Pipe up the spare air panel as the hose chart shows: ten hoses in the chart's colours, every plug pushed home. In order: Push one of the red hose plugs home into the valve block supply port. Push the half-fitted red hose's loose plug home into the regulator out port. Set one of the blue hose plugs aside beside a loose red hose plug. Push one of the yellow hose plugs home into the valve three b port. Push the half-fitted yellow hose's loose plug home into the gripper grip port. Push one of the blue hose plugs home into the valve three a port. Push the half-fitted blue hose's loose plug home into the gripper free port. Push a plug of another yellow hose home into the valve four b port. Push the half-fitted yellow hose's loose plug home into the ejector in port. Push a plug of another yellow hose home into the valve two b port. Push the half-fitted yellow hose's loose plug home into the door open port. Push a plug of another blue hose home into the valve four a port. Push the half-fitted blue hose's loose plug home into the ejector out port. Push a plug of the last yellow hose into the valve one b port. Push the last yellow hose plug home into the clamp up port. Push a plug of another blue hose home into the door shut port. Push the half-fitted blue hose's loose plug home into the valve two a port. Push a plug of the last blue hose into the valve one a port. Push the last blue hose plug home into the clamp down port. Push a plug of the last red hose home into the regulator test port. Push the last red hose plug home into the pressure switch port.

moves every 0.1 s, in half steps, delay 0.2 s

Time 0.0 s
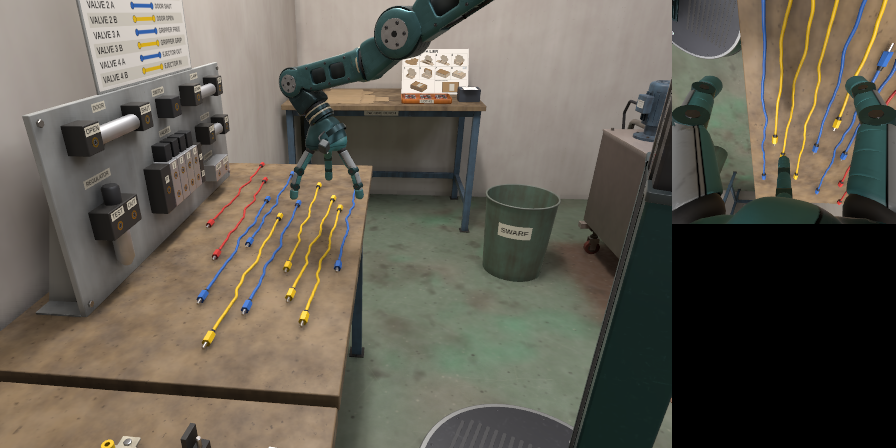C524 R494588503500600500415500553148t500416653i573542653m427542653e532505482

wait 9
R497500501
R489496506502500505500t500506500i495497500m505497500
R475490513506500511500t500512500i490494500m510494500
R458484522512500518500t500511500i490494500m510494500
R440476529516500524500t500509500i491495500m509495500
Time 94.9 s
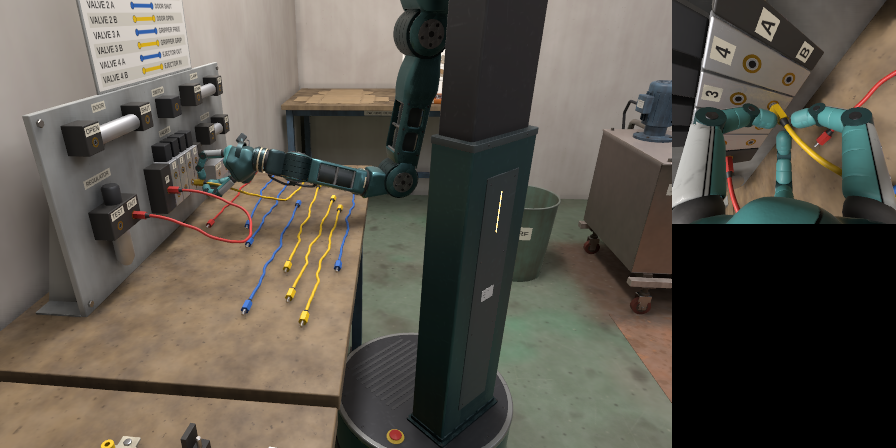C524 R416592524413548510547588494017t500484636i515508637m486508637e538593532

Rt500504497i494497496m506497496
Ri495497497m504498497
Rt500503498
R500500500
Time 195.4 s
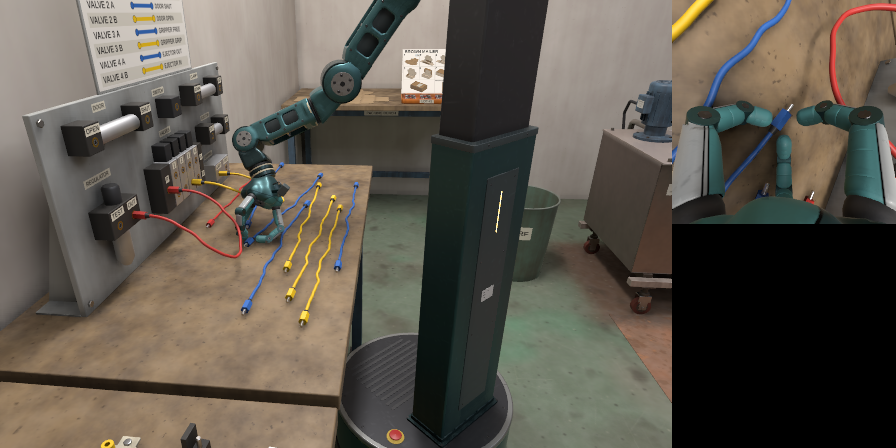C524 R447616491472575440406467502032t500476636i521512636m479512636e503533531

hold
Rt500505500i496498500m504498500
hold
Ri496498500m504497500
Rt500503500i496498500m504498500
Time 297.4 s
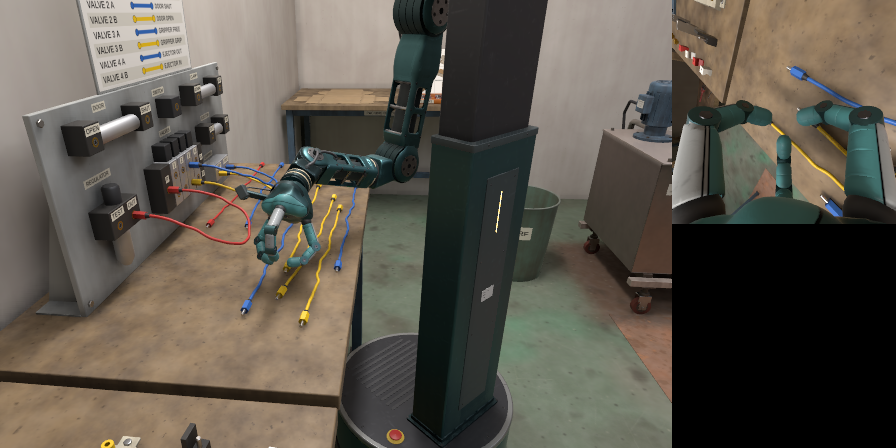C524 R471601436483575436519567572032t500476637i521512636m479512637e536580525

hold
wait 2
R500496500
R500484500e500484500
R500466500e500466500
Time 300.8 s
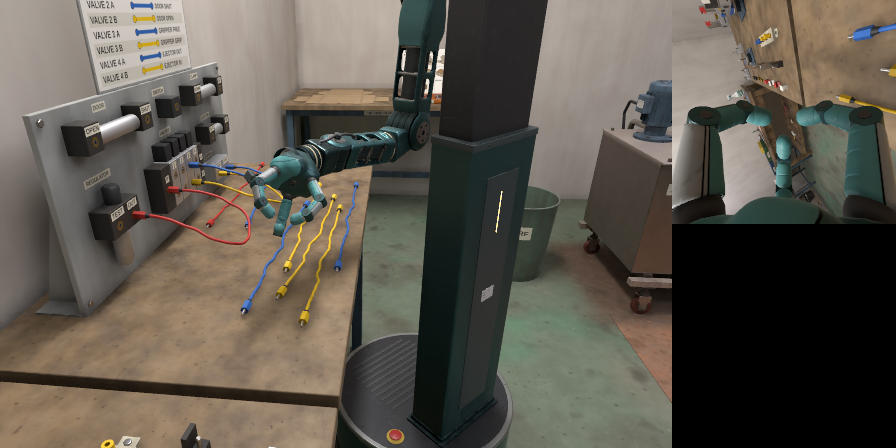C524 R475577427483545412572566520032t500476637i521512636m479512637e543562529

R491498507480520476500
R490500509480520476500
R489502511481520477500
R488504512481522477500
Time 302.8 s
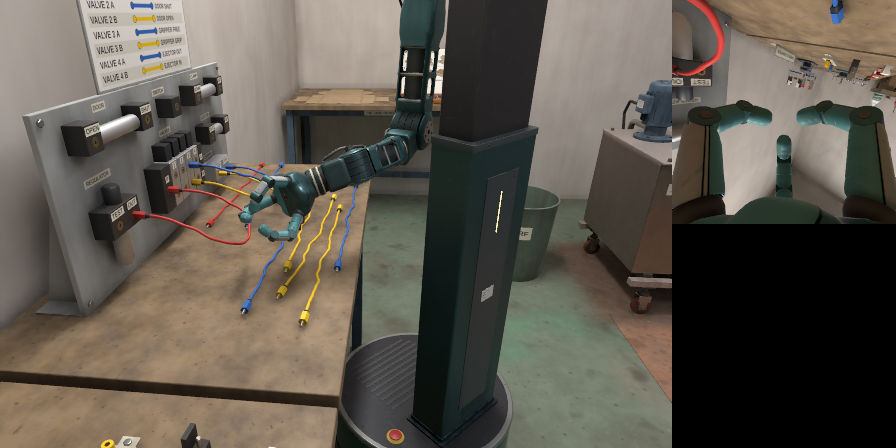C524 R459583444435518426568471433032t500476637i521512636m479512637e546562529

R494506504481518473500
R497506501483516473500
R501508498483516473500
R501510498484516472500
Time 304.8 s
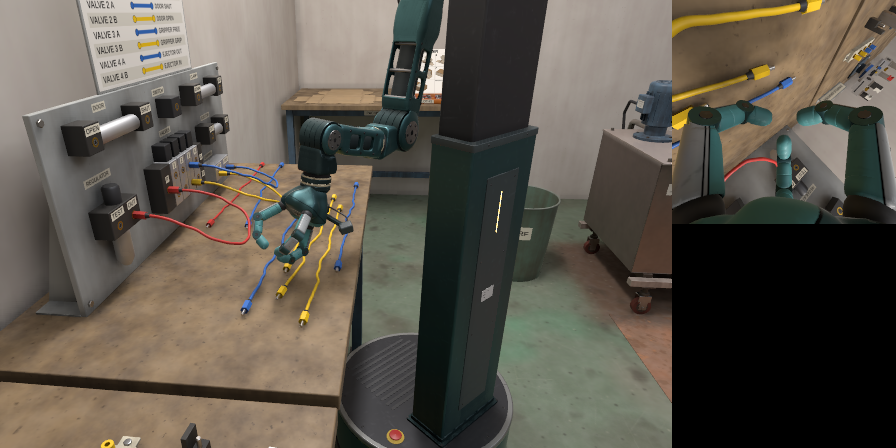C524 R469600442447564444454423455032t500476637i521512636m479512637e534559516

R508510508492512466500
R506508507492512468500
R506508507490510468500
R504506506488510467500
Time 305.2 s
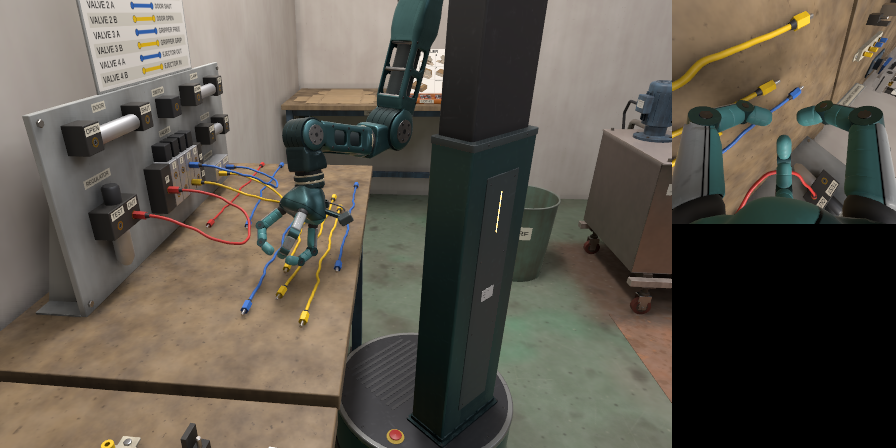C524 R471603443459572444433435465032t500476637i521512636m479512637e530558516

R503502503490510468500
R504502502489510469500
R504504502488508471500
R501506498489506474500
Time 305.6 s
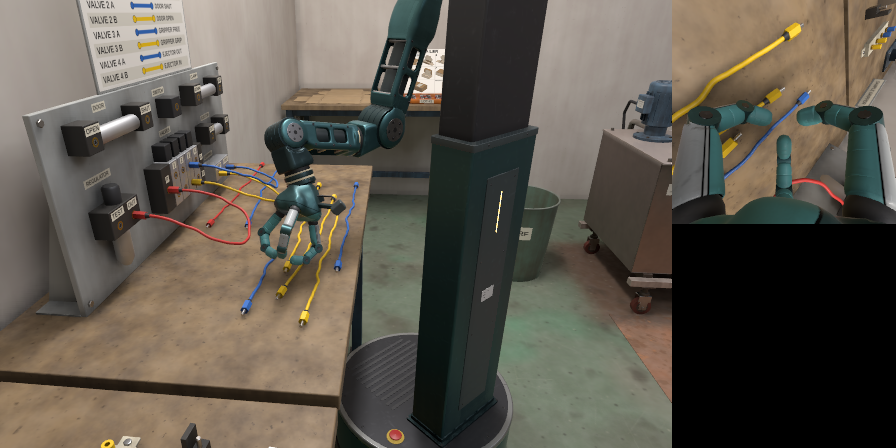C524 R473604444473576441416451476032t500476637i521512636m479512637e526556515

R500510496493506480500
R498514495495504487500
R498514495
R500512496499500497500
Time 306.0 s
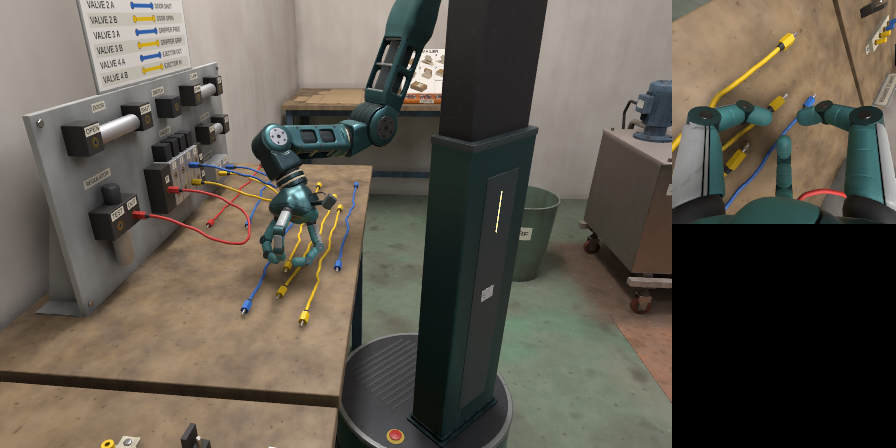C524 R473606443483575437408465483032t500476637i521512636m479512637e521555515

R502508496
hold
hold
hold
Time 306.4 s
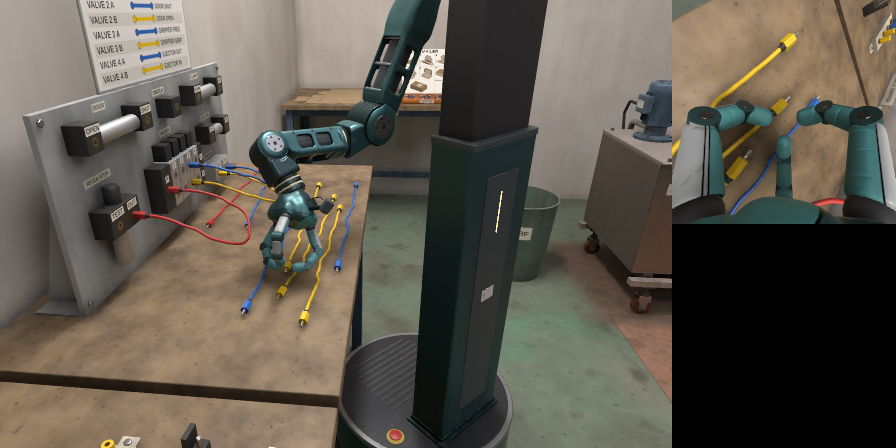C524 R473608443485575436407467484032t500476637i521512636m479512637e520554514

R500506496500502500500
R498512488
R497522481500502500500
R498530480
R498530484500502500500
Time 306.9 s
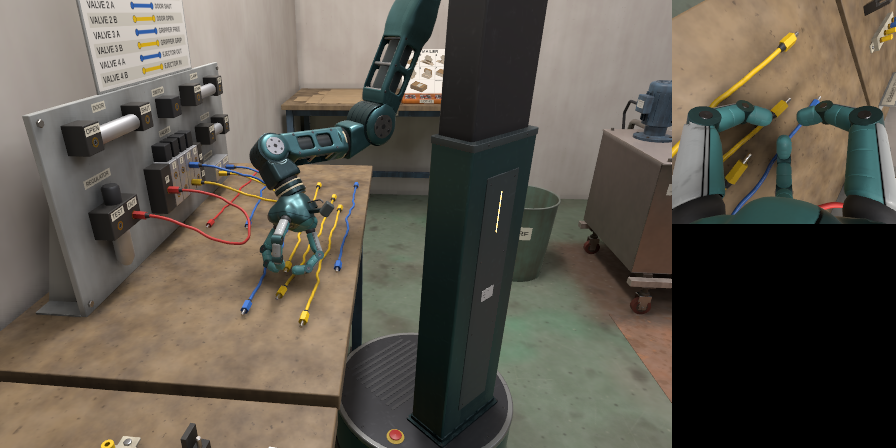C524 R473609441484575436407467484032t500476637i521512636m479512637e519554513

R498524490
R500516496
R501510498
R500508500t500499500
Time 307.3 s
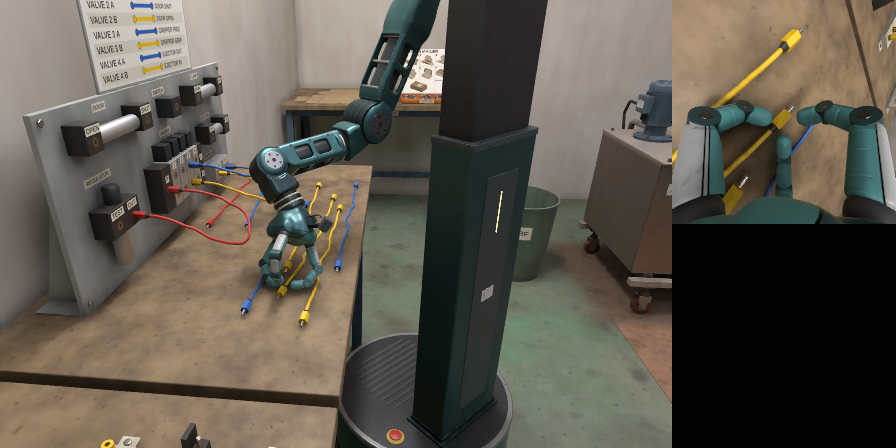C524 R472615438483575436407467486032t500476637i521512636m479512637e517552511

hold
R498508499
hold
R500508500t500499501
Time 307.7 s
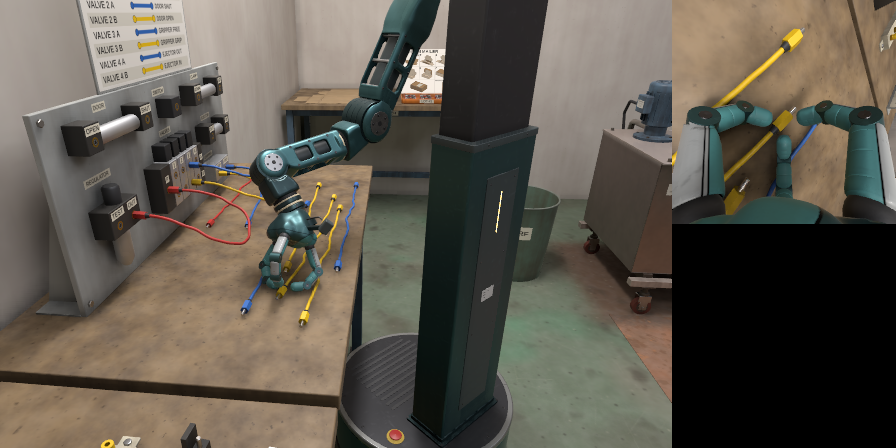C524 R472616437483575436407467486032t500476636i521512636m479512636e517552510

Ri498499501
hold
Ri498499501
Ri497499501
hold
Ri497499501
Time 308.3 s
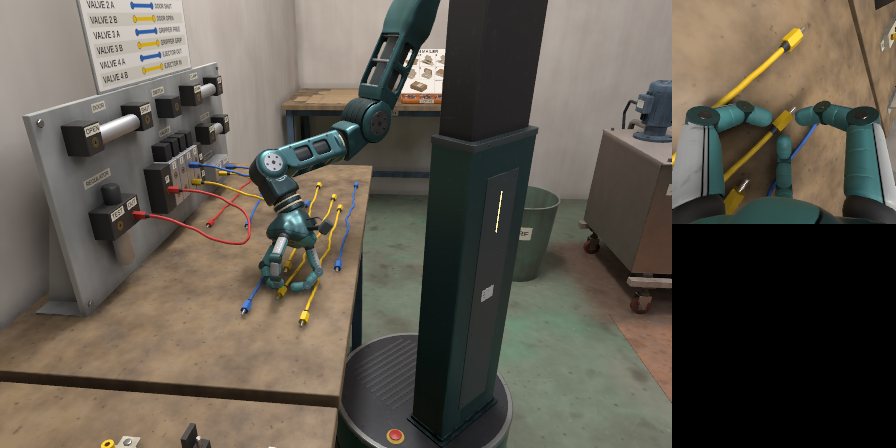C524 R472616437483575436407467486030t500476636i519511638m479512636e516552510

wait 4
Rt500503503i497499501m502499501
hold
hold
R500508500499502502500t500500501i497498501
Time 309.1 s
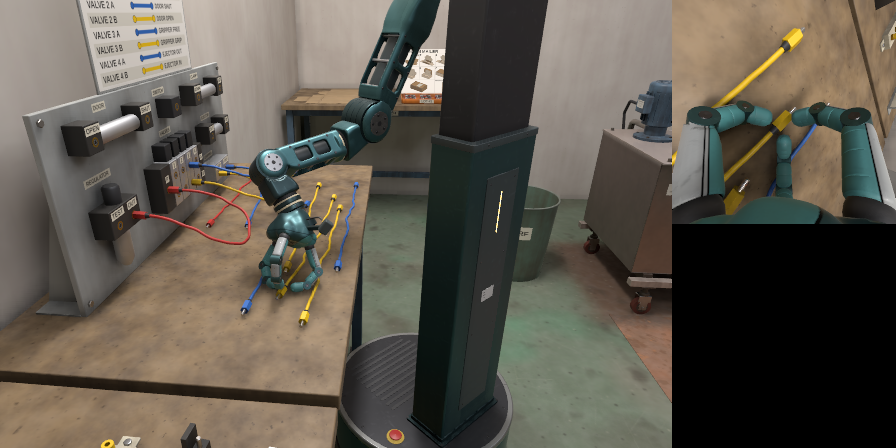C524 R472616437483575436407467485027t500477638i516509639m479512637e516552510

Rm500500501
hold
Rt500498501i497498500m500501501
hold
hold
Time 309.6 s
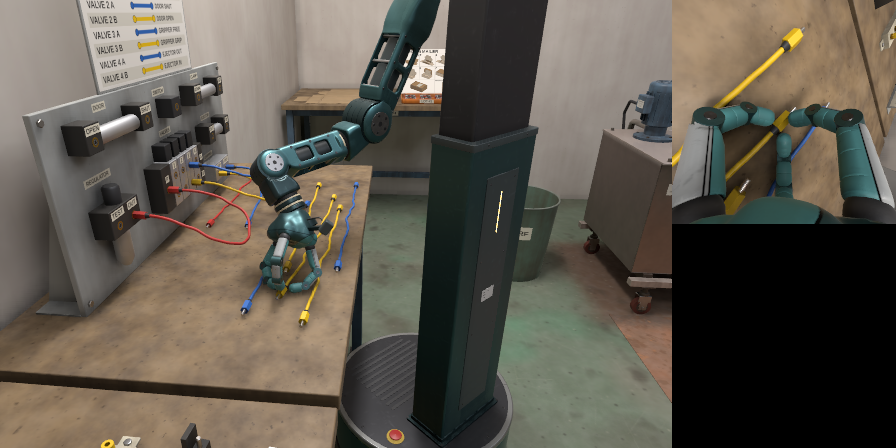C524 R472616437483575436407467486022t500479639i512507640m481511637e517552510

hold
Rt500508498i493496496m505497499
hold
Rt500508498i496498497m505497499
Rt500503499m505497500
Rt500502498i496498497m502499499
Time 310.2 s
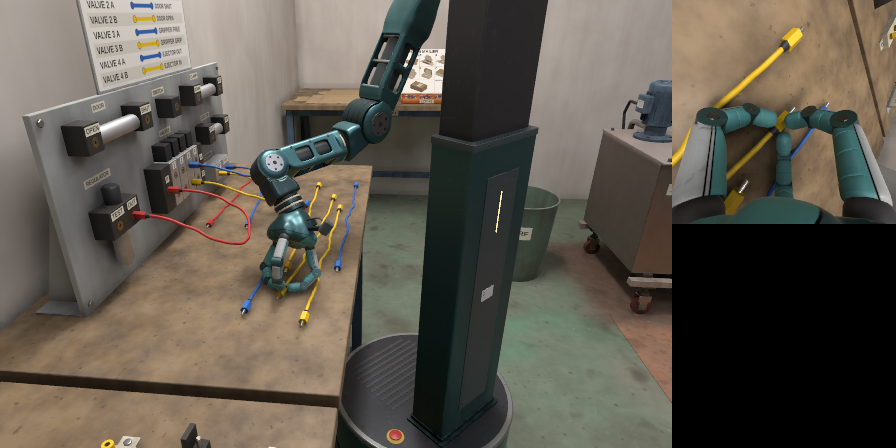C524 R472616437482575436407466486013t500484638i508505639m484509637e517552510

Rt500504496i492496495m505497496
R501506503t500505496i491495494m506497495
Rm506496495
Rt500506496m507496494
Rt500507495m508495493
R501500503
R501492503
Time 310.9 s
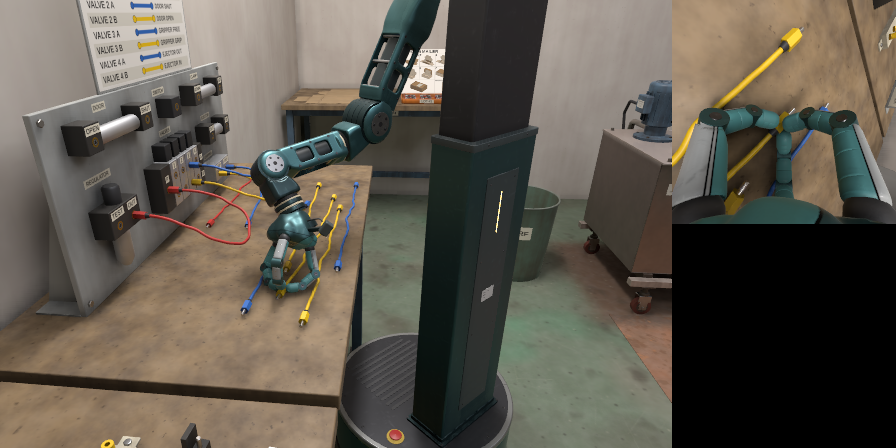C524 R472616437482574436407466486010t500485637i506504636m485508637e517552510

R501482503
R500472500t500505495i498499500m506496494
R500470500m506496494
R500472500m506495494
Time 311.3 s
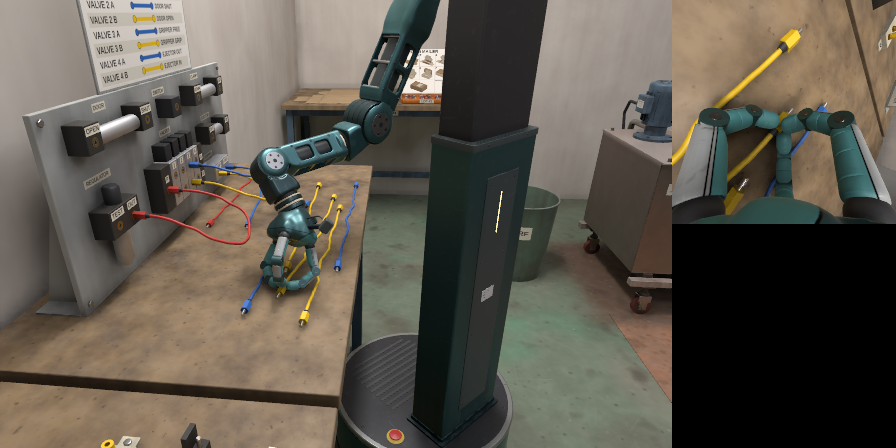C524 R472614437482575436407466486009t500485638i505503635m485508637e518552511

R500482500i499499500
R500492500
hold
Rm506495494
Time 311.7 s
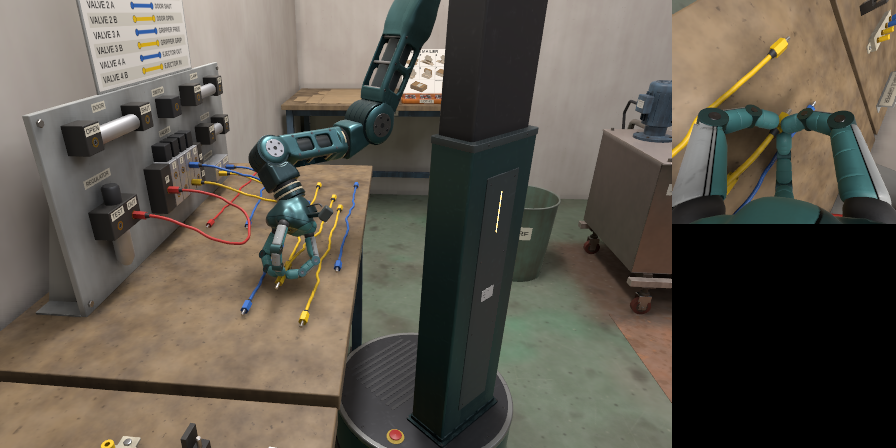C524 R472609437482575436407466486009t500485637i505503636m485509636e518553511

Rm506495494
Rm506494494
Rt500506496m506494495
Rm506494495
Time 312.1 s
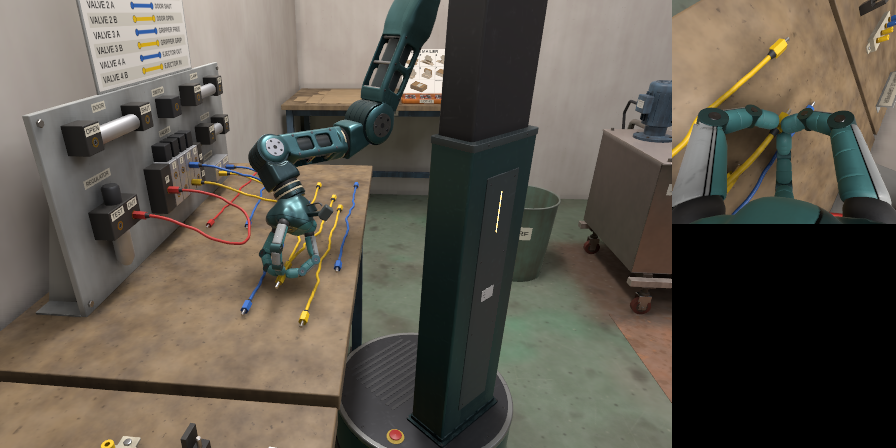C524 R472608437482575436407466486009t500485637i505503636m485509636e518553511

Rm506494494
Rm506494494
R499494508t500507495i498498500m508493493
R499486519496500500500m508493493
R499484543491500501500m508493493
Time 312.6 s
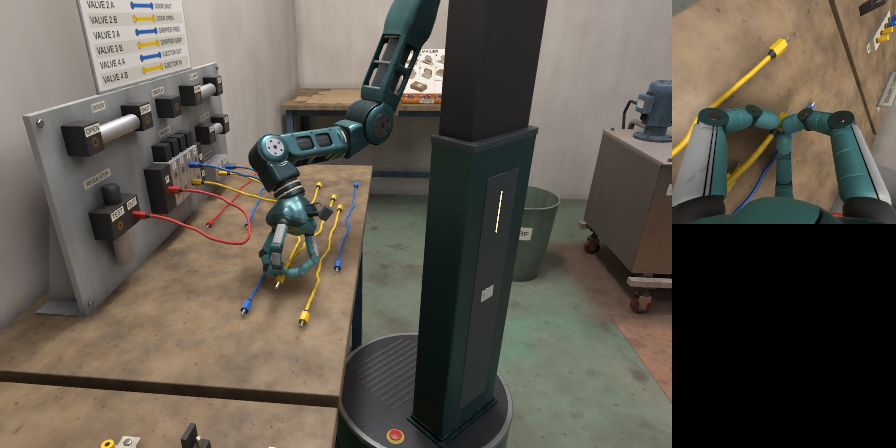C524 R472608437482575436407466486009t500485637i505503636m485509636e518553511

R503486571487502501500m508492493
R509488593481502503500t500508494i497498499m509492492
R516486602478504506500i496497499m510491492
R515484604477508508500t500509493i495497497m510491490
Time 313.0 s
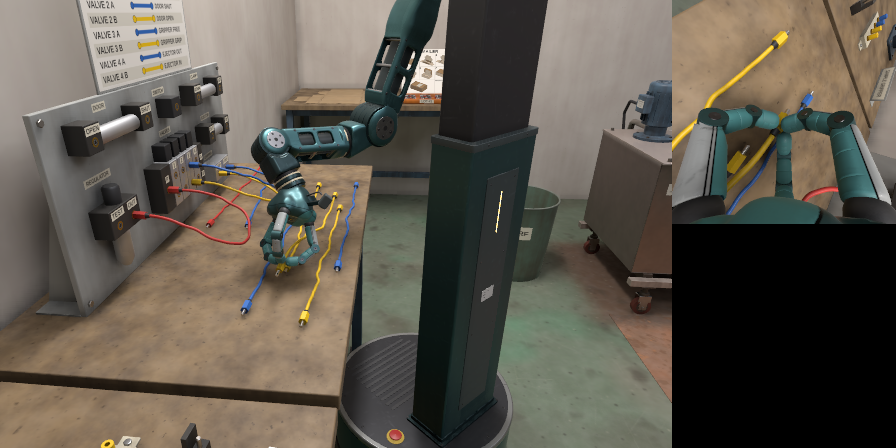C524 R472605446482571432407465489009t500485637i505503636m485509636e522556518

R510480602481512509500t500510493m511490490
R503478601485518509500m511490490
R497478601489524511500i495497497m511490490
R493478601494528510500m510490490
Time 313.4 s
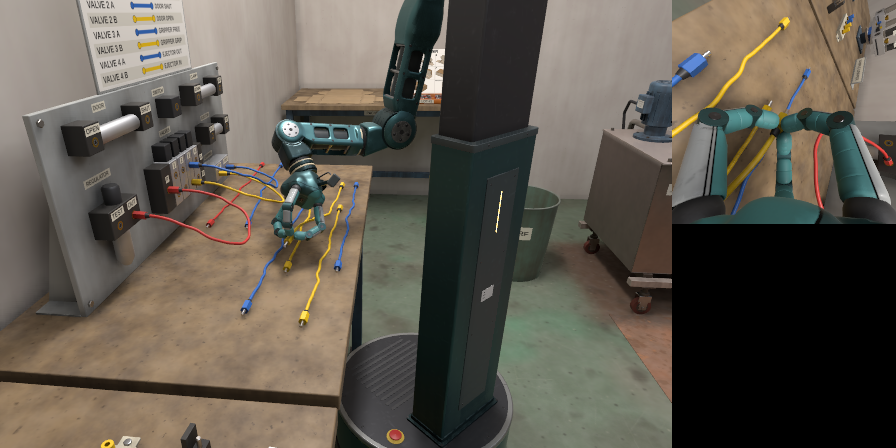C524 R474601469474558423409459500009t500485637i505503637m485509636e537561531

R491476600495530511500m510490490
R490476598498532510500i496497497m510490490
R491478596501534509500m510490490
R493480590501536507500i496497498m510490490
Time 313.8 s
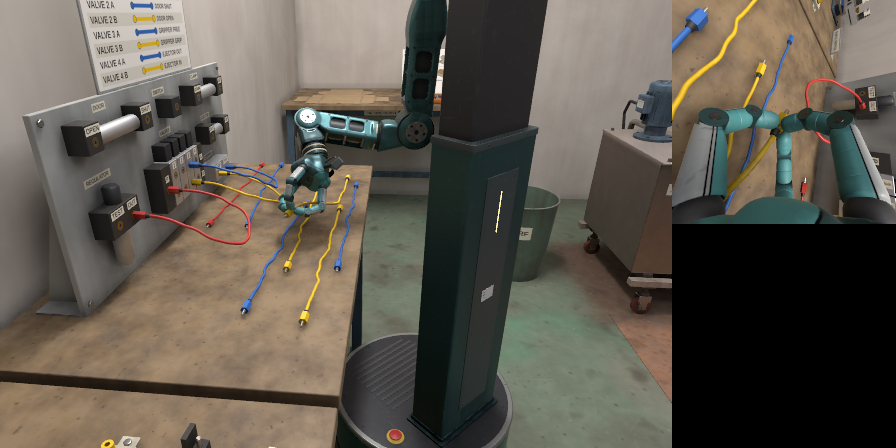C524 R472596491455550426414453520009t500485637i505503637m485509636e549562535

R496482583502538505500m510490490
R498482573504538502500i496497498m510490490
R499484565503538499500i496497498m510490490
R499486556501538498500i496497498m510490490
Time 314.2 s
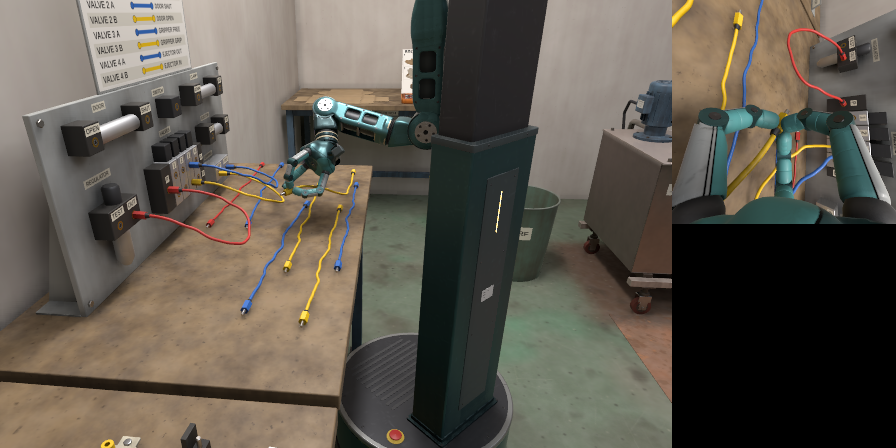C524 R471591511435547440425449541009t500485637i505503637m485509636e557562532

R499486545499536497500i497498498m510489490
R497486538498536495500t500509493m509491491
R495486533496536494500t500507494i498498498m507492493
R492488529492534492500m507492494
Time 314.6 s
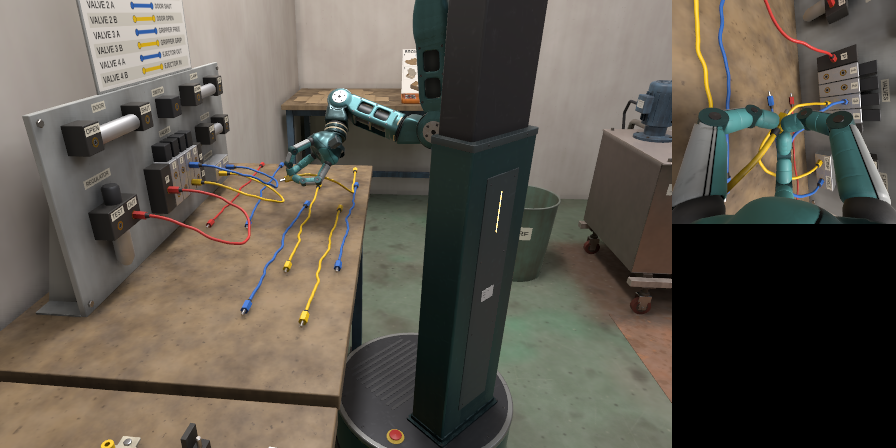C524 R470587524422548461438449560009t500485637i505503637m485509636e562561528

R484488528488532493500t500508494m508492493
R470488526483530493500i498498499m508492493
R452488526479524493500m508492493
R434488524474516494500m508492493
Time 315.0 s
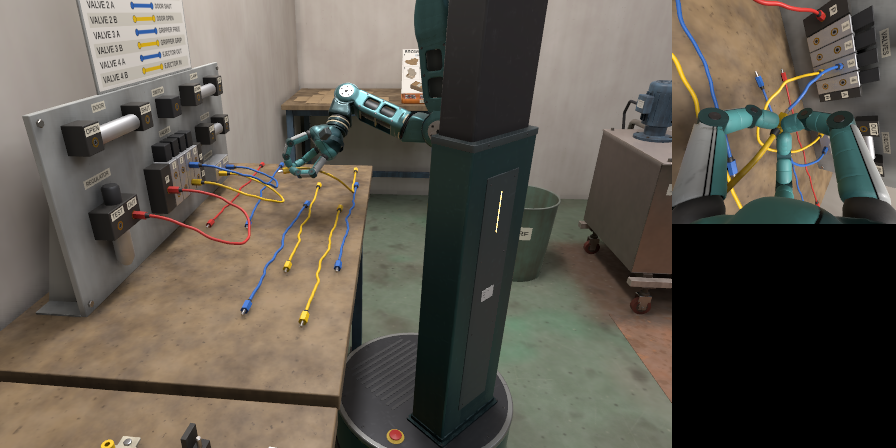C524 R468585531417551479453457577009t500485637i505503637m485509636e564560527

R417488522469510496500m508492493
R410488519468508498500m508492493
R411490517470510498500m509491492
R418496509473512502500t500509494i497498499m509491492
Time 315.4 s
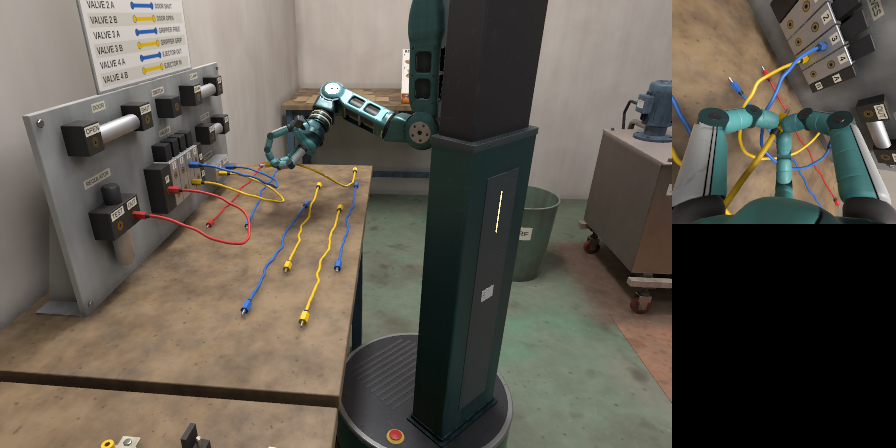C524 R454582536417552480463475589009t500485637i505503637m485509636e552562533

R425508499475514503500t500510493i496497498m510490491
R432520487478516502500m511490490
R438528477481516503500m511490490
R445532477486514503500m510490491
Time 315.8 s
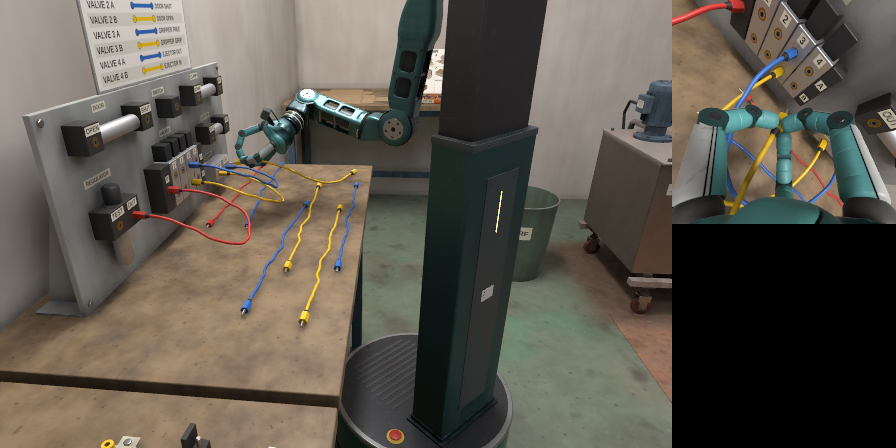C524 R435581538415547477471495596009t500485637i505503637m485509636e538561540

R450530486491510501500m510490491
R461524495t500509494i490494491m511493493
R475514498
R487508501t500508495i491495492m510494494
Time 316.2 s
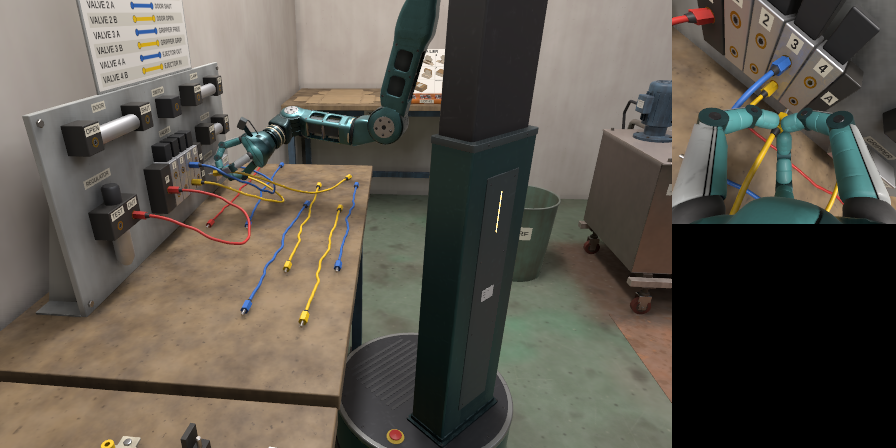C524 R422588534412544481481506598009t500485637i505503637m485509636e532560541

R494502500t500507496i493496494m509495495
Rm509495494
hold
Rt500508495
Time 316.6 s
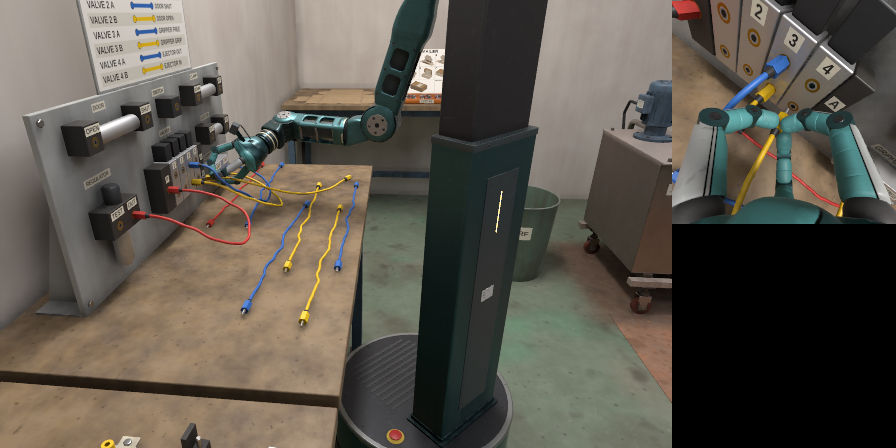C524 R419590534412544481481506598008t500485637i504502636m485509637e528559542

Ri492496495m510494493
Ri494496496m509495493
hold
Rm510494493
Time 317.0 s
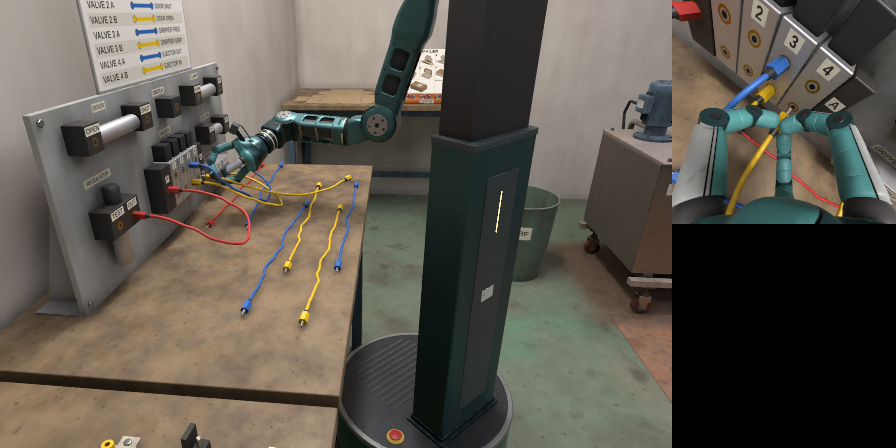C524 R419590534412544481481506598008t500485638i503502634m485509638e528559542

R497500501500502496500t500509494i497498500m511494492
R497496503498504488500i498499500m511493492
R495494502497502486500t500510493i497498500m512493491
R493496501
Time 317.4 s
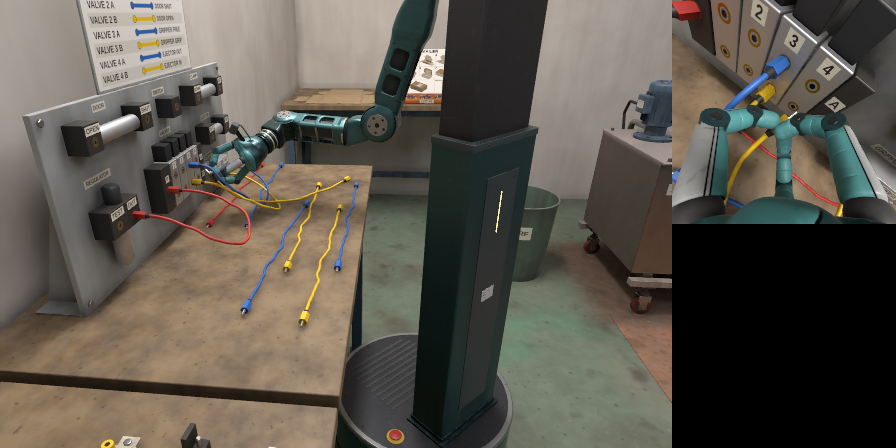C524 R419590534413545481482506598007t500485638i497498629m485508638e528559542

R491498501t500511493m513493491
R494502500
R496504500
R495504502
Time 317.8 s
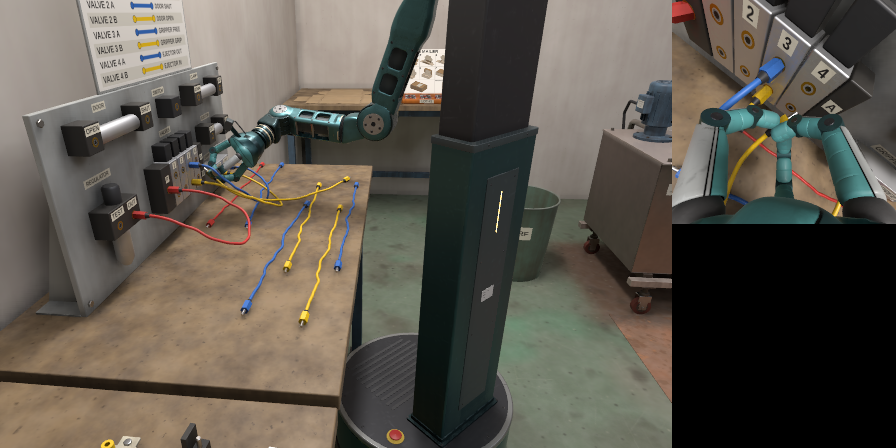C524 R417589534416550481483508598009t500486638i494497628m486508637e526558542

R495504502
R496504500
R496504500500502500500
R494502500
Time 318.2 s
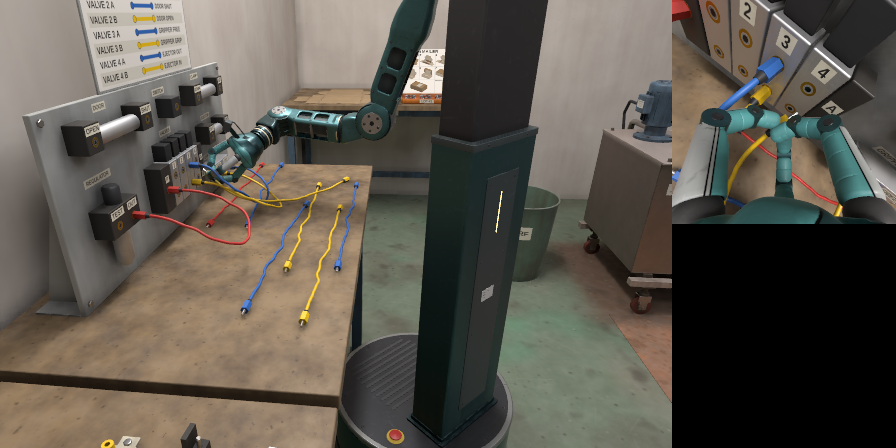C524 R417590535416550481482508598009t500486638i494496628m486508638e525558543

R494500500501504503500t500510493i501501502m512493492
R496500500501506507500t500511493i500500502m512493491
R497500501501506509500t500511492i500500501m513493490
R497500501501506509500m513493491
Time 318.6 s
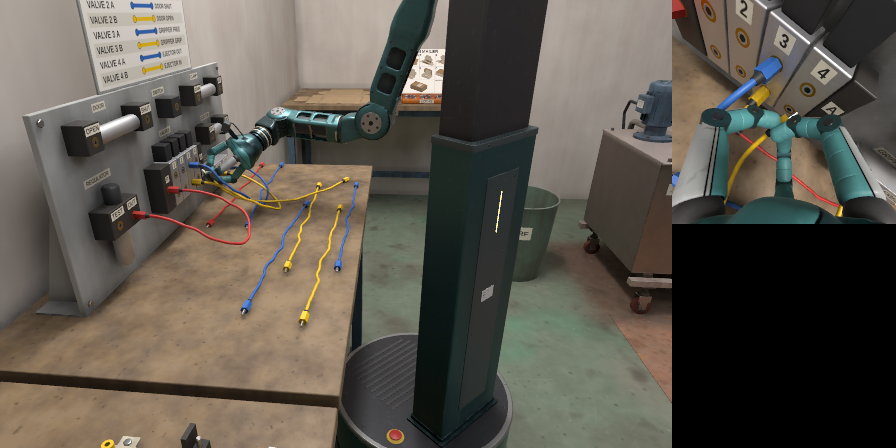C524 R416590535415549482484508598008t500486638i494496628m486508638e525558543

R498500499501506507500t500512492i499500501
hold
hold
hold
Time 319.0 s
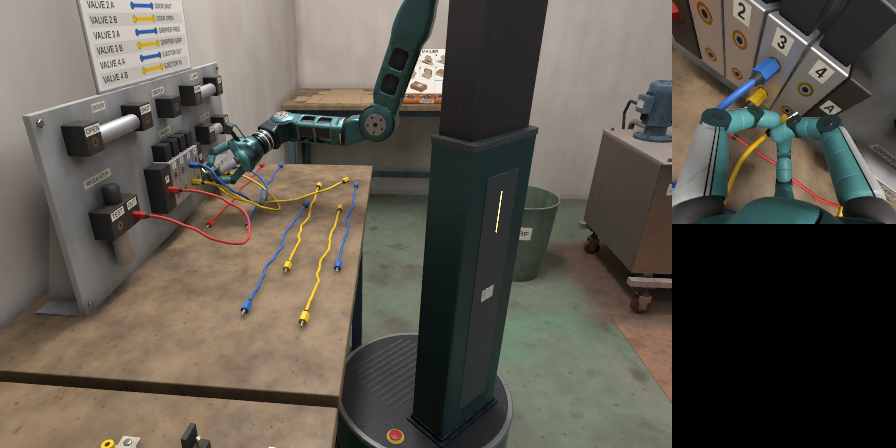C524 R416590535411544485487506599009t500486638i493496628m486508638e527559541

hold
hold
hold
R502502501
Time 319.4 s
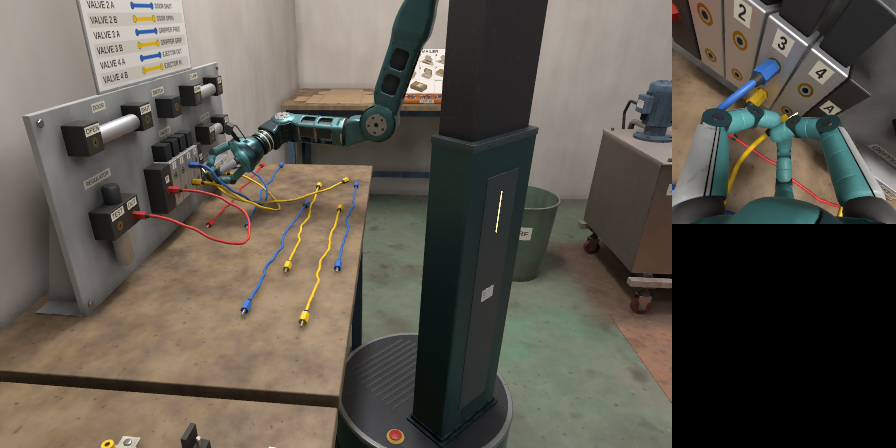C524 R416590535411544486487506599009t500486639i493496628m486508638e527559541

R507502499
R514500497
R521502496t500511492
R521502496t500512492m514492490
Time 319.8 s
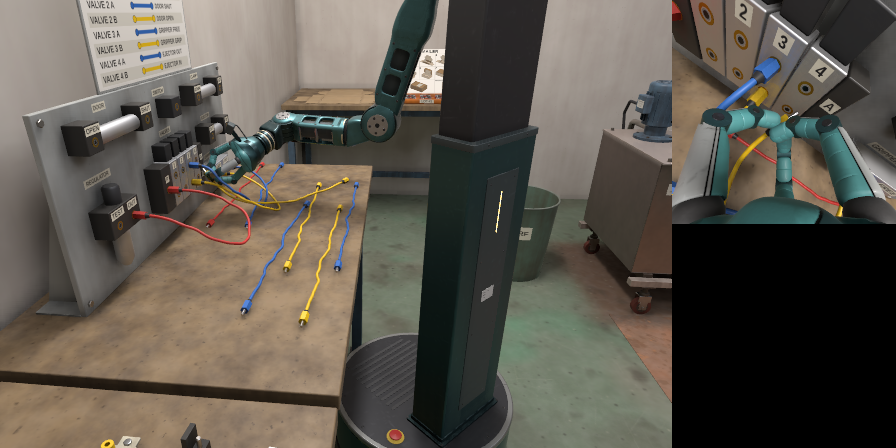C524 R417590535411544486487506599009t500486639i493496628m486508638e528559541

R516500498
R505500498t500511493i501501502m513493491
R496500500t500510493i502501503m511493492
R491500501
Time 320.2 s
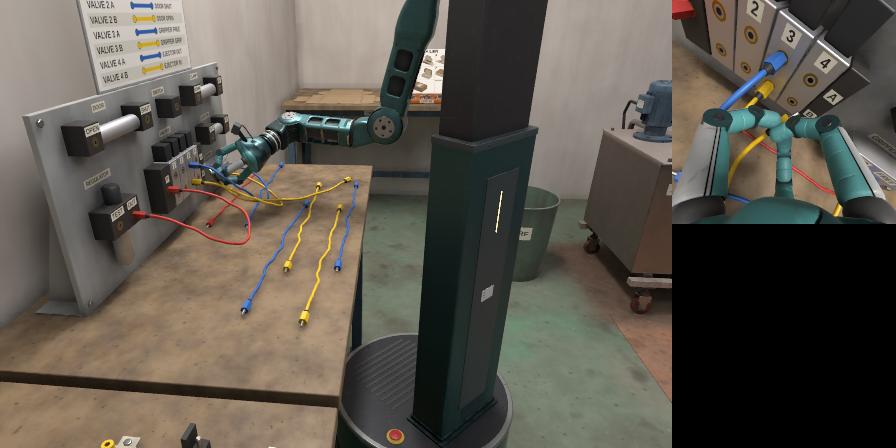C524 R420590534411544486488506599009t500487639i493496629m486508639e532560540

Rm512493492
Rt500511492i500500501m513492490
Rm514492490
R497500501t500512491i499499500m515492489
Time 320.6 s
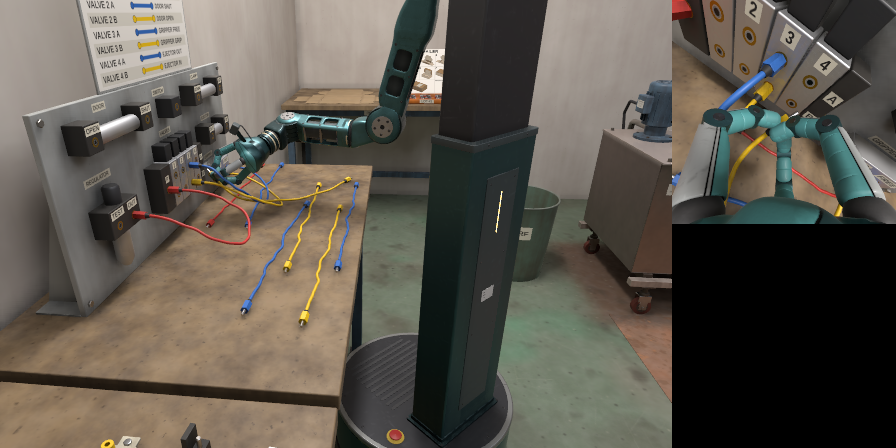C524 R419590534411544486487506599009t500486639i493496629m486508639e531560540

hold
hold
hold
R512498498501500503500
R529494499501498503500
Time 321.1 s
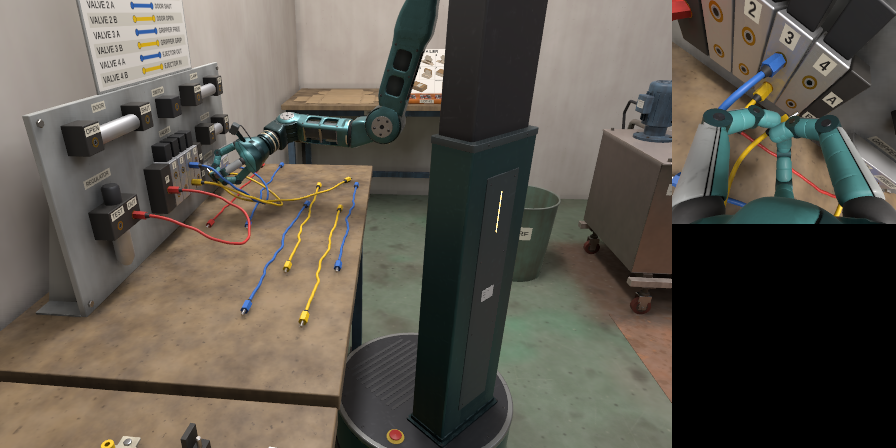C524 R419590535411544486487506599009t500486639i492495628m486508639e531560540

R548484500506492502500t500511492i501501502m513492491
R559470503511488505500t500510493i503502503m511493492
R566460508516484509500i502501503
R566460508518480508500t500511492i501501501m513492490
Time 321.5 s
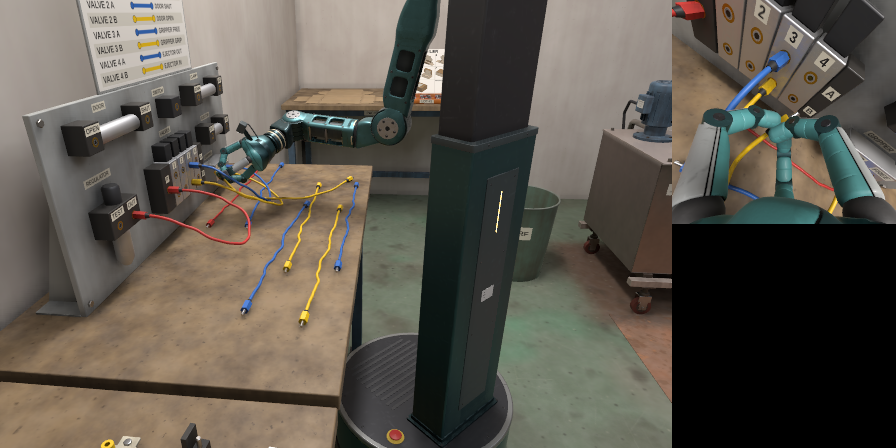C524 R425588535411543484485504599010t500487639i492495628m486508639e536561539

R562470496519476506500t500512491i500500501m514492489
R558484481520474504500
R551500465520474500500
R543512453516472498500
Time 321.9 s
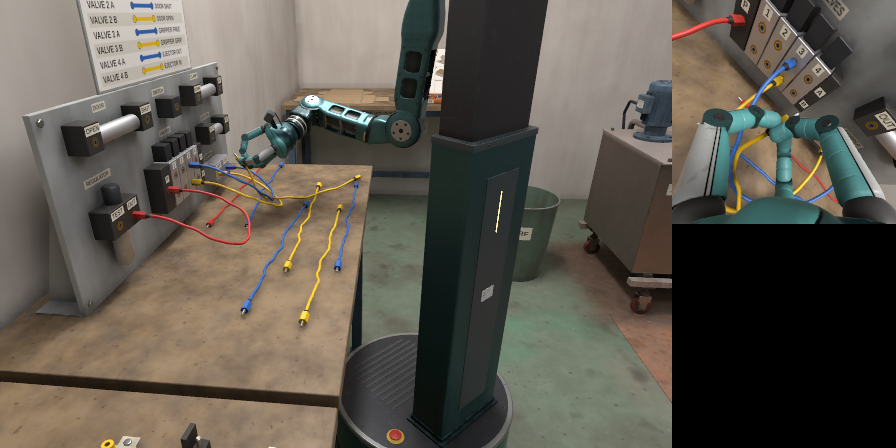C524 R439580535411540477471490595009t500487639i492496629m486508639e544562537

R540524441514470497500t500511492i501501501m513492490
R538530436515468495500i500500501m514492490
R535534432513468495500t500512491m514492489
R529538434511468494500t500511492i501500501m513492490
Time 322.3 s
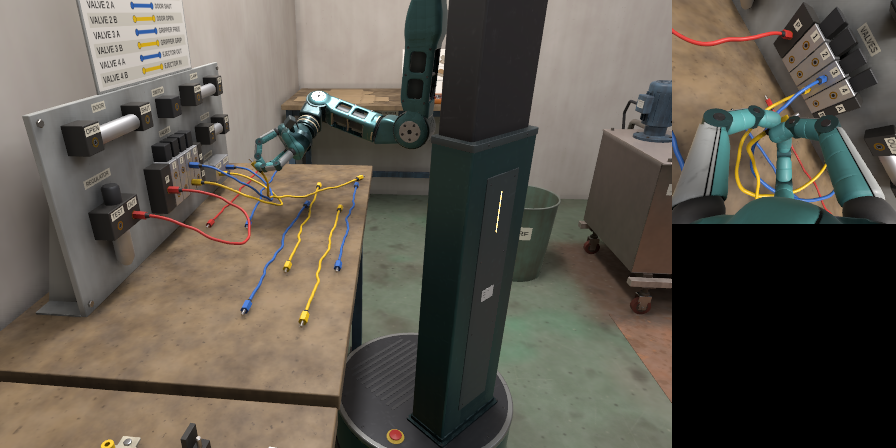C524 R450582525418544464452478585009t500487639i492495629m486508639e549562535

R521540439511468494500t500510493i503502503m511493492
R512538444513466495500i502501503m512493491
R503538447515468495500t500511492i501500502m513492490
R493538449516470494500t500512491i499500500m514492489
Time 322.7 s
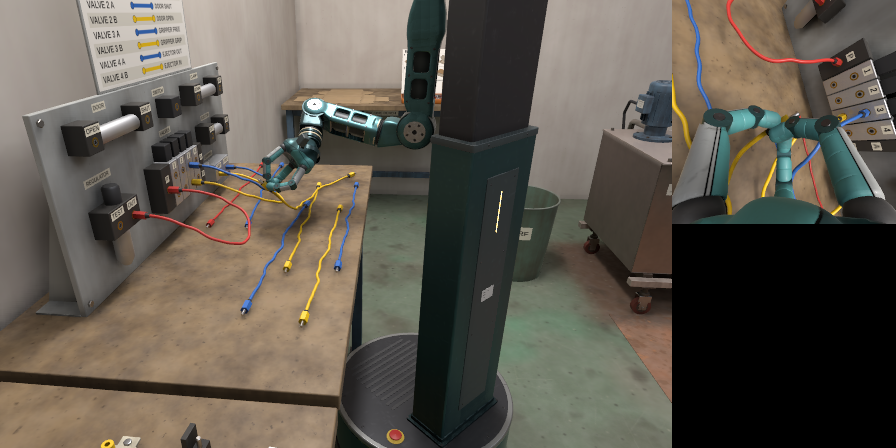C524 R457591510430551451432473568009t500487639i492496628m486508639e549562535

R482536449516470494500
R473534450518470494500
R468530448520472493500i500500501
R464528446519472495500
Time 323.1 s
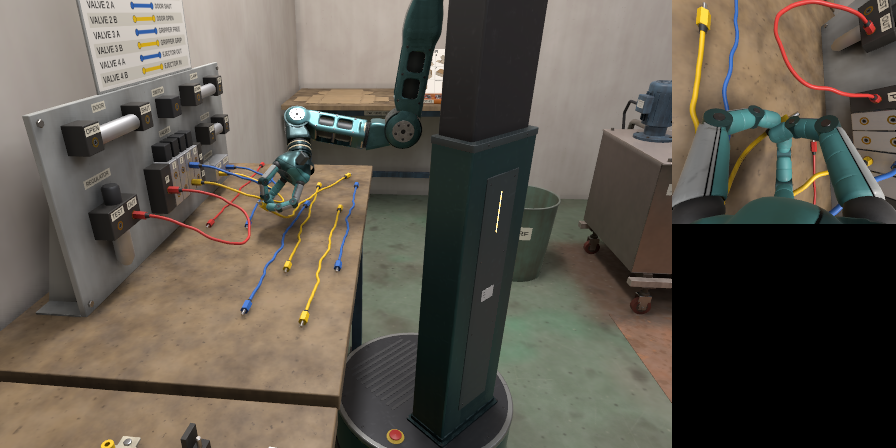C524 R456599499445560442417469547009t500487639i492495628m486508639e539561535

R467530449517474496500
R473532454514478497500
R482534464512484498500
R491536475509488499500
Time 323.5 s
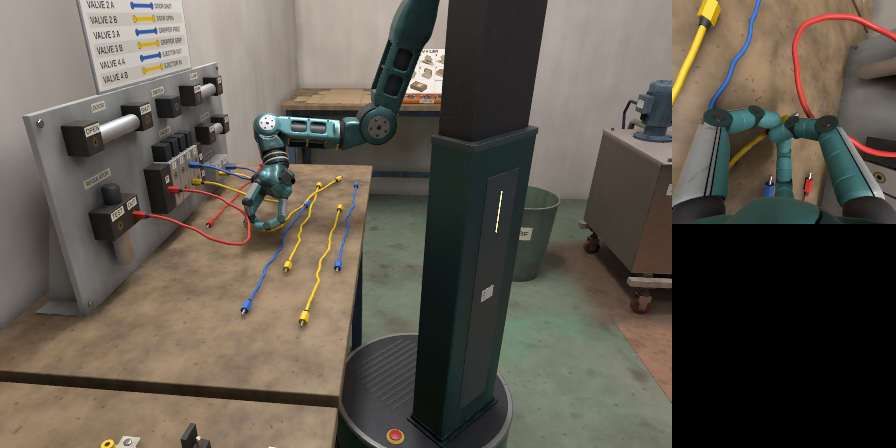C524 R449607487459570441409467524009t500487639i492495628m486508639e522558532

R496532488504494500500t500511492i501501502m513493491
R500522496t500510493i503502503m511494492
R502512501
hold
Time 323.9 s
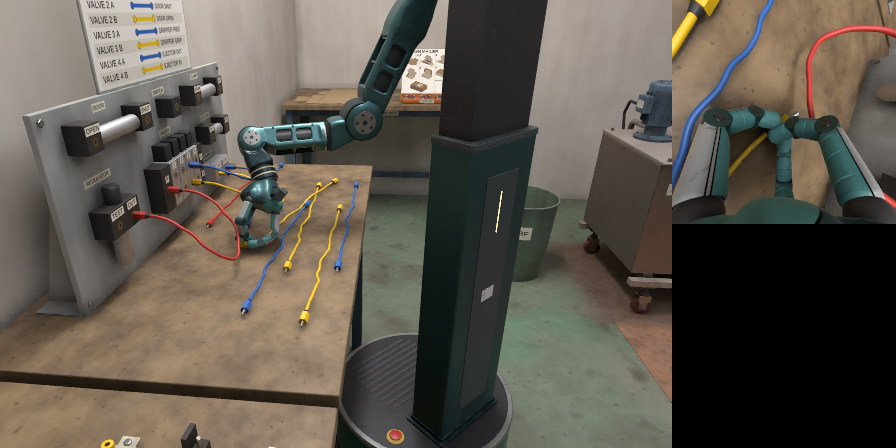C524 R447614481465574442407466513009t500487639i492495628m486508639e514554528

Ri501501503m512493491
hold
Rt500511492m513492490
Rt500510492i502501503m512493490
